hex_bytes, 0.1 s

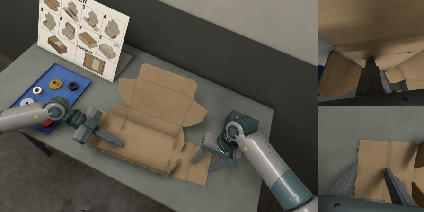R 284 785 200, -17 97 -18, -93 -9 36, 64. L -46 787 270, 82 50 -27, 31 0 95, 0. Camera 806, 12 86 49, 99 -14 0

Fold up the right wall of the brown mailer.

7F78017F780185A7E580E800800800800800800FFA
